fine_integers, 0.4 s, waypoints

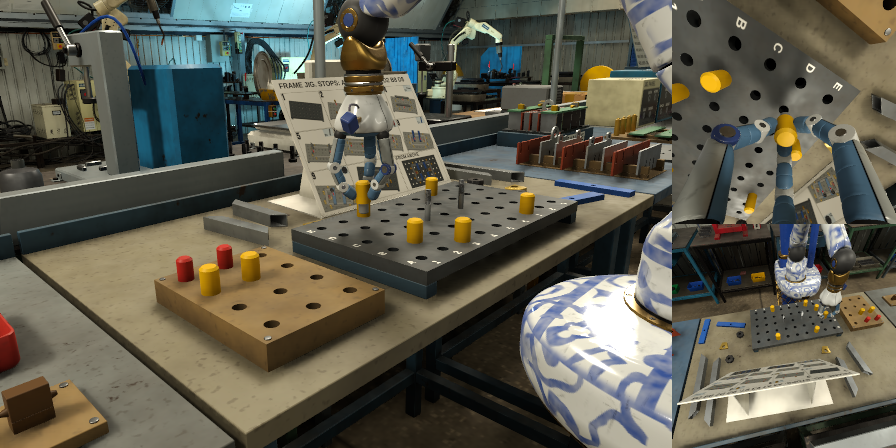R 525 34 103, -1 0 -100, 100 0 -1, 16, tips 0 -16 146, 16 10 146, -11 7 146. Base. Camera -33 635 298, 69 -66 -29, -70 -72 -2
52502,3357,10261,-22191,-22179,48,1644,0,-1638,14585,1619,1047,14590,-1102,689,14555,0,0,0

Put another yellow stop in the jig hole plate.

52520,3335,8612,-22212,-22202,38,267,0,280,13548,-979,-558,12795,1185,-478,13049,25,33,10
